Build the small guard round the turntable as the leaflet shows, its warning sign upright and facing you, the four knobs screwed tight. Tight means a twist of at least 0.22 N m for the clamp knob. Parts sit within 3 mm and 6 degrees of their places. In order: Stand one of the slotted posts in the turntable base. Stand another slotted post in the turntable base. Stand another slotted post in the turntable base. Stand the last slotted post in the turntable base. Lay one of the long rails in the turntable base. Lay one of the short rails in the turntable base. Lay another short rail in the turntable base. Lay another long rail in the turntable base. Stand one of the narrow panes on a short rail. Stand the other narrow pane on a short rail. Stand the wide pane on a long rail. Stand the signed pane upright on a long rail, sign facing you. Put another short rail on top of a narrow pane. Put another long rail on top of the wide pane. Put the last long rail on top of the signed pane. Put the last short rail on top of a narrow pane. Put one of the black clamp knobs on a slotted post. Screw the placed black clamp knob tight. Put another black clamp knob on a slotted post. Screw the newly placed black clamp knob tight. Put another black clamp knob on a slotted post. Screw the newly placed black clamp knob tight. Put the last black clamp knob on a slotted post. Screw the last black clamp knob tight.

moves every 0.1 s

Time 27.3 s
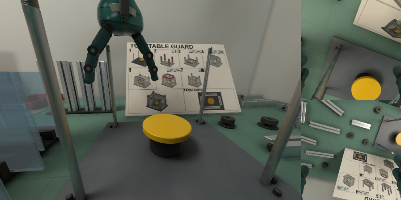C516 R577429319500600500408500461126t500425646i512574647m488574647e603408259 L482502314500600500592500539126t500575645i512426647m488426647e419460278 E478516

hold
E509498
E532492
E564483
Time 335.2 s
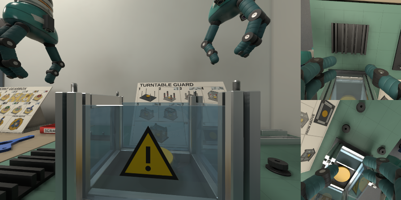C500 R547472308495600501541503409038t500472645i512527647m488527647e605426263 L433484309500600499509501600043t500531645i512470646m488470646e377440263 E506500

R539495505501518504500
R538496506501518504500
R537495506501518505500
R537495507501518505500
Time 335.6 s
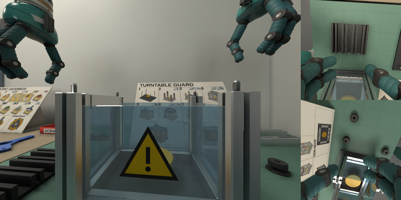C500 R563470311489599505514506401038t500472645i512527647m488527647e616430254 L433484309500600499509501600043t500531645i512470646m488470646e377440263 E506500

R537495507501518505500
R536495505501518505500
R536495505501518505500
R536495505501518505500e511504483
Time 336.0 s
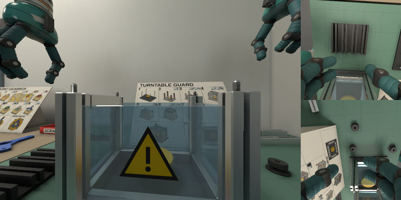C500 R579468313483598510486508401038t500472645i512527647m488527647e623434247 L433484309500600499509501600043t500531645i512470646m488470646e377440263 E506500

R536495505501518505500
R536495504501518505500
R536497504500518505500
R536496505501518505500
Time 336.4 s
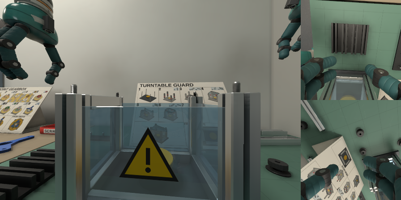C500 R595466315478596516459506409038t500472645i512527647m488527647e627437240 L433484309500600499509501600043t500531645i512470646m488470646e377440263 E506500

R537496505501518504500
R537495504501518504500
R535495503501518505500
R531496503501516505500
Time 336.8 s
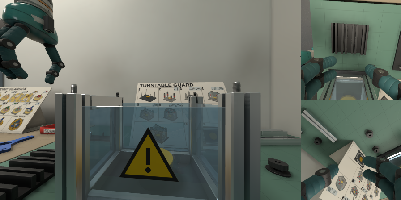C500 R609464317477595523438504422038t500472645i512527647m488527647e629439236 L433484309500600499509501600043t500531645i512470646m488470646e377440263 E506500

R527498503501514503500
R523499503501512502500
R518499502500509502500
R513499502500507502500
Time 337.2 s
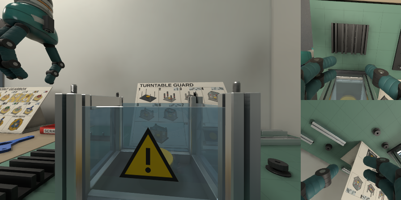C500 R619463318477593528425501434038t500472645i512527647m488527647e630441235 L433484309500600499509501600043t500531645i512470646m488470646e377440263 E506500

R509499501500505501500
hold
R501500500
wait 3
L500500501 B500499501
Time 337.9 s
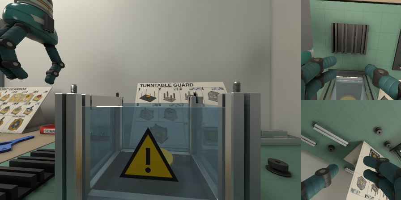C500 R622463319477593529422500438038t500472645i512527647m488527647e630441235 L433484309500600499509501600043t500531645i512470646m488470646e377440263 E506500

B500499502
L501500502500501500500 B500498503
L501500503 B500497504
L501500503500501500500 B500496506
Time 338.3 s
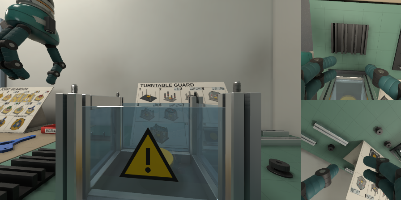C500 R622463319477593529422500437038t500472645i512527647m488527647e630441235 L433484310500600499510501600043t500531645i512470646m488470646e377440263 E506500

L502500504500502500500 B500496507
L502500505500502500500 B499495508
L501500505500502500500 B499495509
L502499505500502500500 B500494510
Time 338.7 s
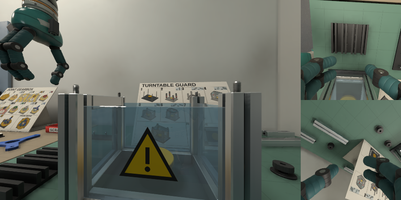C500 R621463319477593529422500437038t500472645i512527647m488527647e630441235 L434484312500600499512501599043t500531645i512470646m488470646e378440264 E506500

L502499506500502500500 B500493511
L502500508500503500500 B500492513
L503500508500503500500 B500492514
L503500508500503500500 B499491515
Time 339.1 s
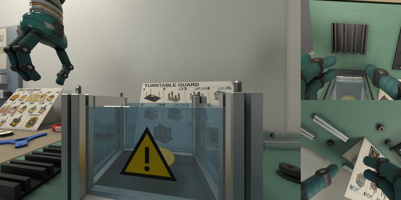C500 R619463316478593529422500438038t500472645i512527647m488527647e628441232 L432484313500600499517501599043t500531645i512470646m488470646e377440265 E506500

L503501508500503500500 B499491515
L504500508501503500500 B499490516
L504500509501504500500 B500489517
L504500510500504500500 B500489518
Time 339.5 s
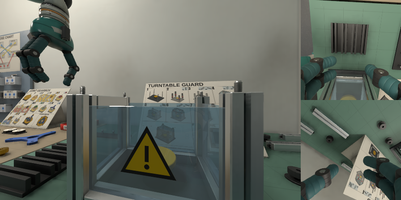C500 R619463316478593529422500438038t500472645i512527647m488527647e628441232 L434484316500600499521501598043t500531645i512470646m488470646e380440267 E506500

L505500511500504500500 B500488519
L504500511500504500500 B499488520
L505500511500504500500 B499488520
L506500511500504500500 B499487521
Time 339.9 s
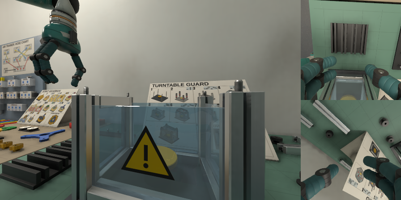C500 R620463322477593528423500436038t500472645i512527647m488527647e630441238 L436484323500600499526501597043t500531645i512470646m488470646e384439273 E506500

L505500511500504500500 B500486522
L506500511500505500500 B500486522
L507500512500505500500 B499486522
L507500512501505500500 B499486523
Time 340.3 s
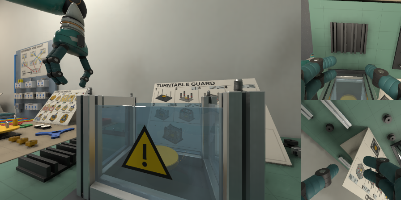C501 R618465320477593529422500437038t500472645i512527647m488527647e627443236 L437486329500600498534501594043t500531645i512470646m488470646e385441277 E506500

L506500511501505500500 B499486524
L507500512500505500500 B500486524
L508500513500505500500 B500485524
L508500512500505500500 B499485525
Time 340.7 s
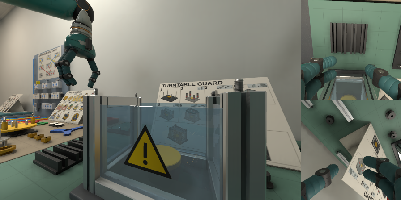C500 R622464320477593528423500436038t500472645i512527647m488527647e632442237 L444486333500600499540501591043t500531645i512470646m488470646e394441281 E506500

L509500511500505500500 B499485525
R500499499 L508500511500505500500e512497508 B499485525
L508500512500505500500 B500484525
L509500512501505500500 B500484525
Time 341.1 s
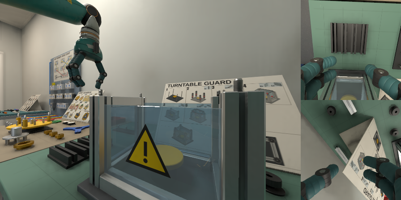C500 R620462318477593529422501437038t500472645i512527647m488527647e630440234 L447484337500600499548501588043t500531645i512470646m488470646e397438284 E506500

L510500511501505500500 B499485524
L510500511500505500500 B499485524
L509500510500505500500 B499485524
L509500510500505500500 B500485525
